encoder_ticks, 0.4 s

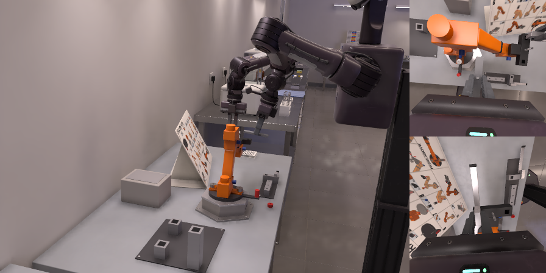R joints 99 25 -113 75 -69 17 46, 574 -135 1062, -1 11 -99, -100 -9 0, 13. L joints 114 14 -111 116 -71 -1 15, 421 23 1112, 26 3 -96, 9 -100 -1, 17. Torso joints 879. Base. Camera 98 1473 1525, 34 -90 -29, -93 -36 4
3180,2334,760,2900,1266,2244,2572,13,3344,2210,782,3371,1242,2040,2222,17,879,0,0,2048

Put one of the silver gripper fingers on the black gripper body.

3171,2332,758,2895,1273,2239,2570,0,3344,2210,782,3371,1242,2040,2222,0,879,0,0,2048
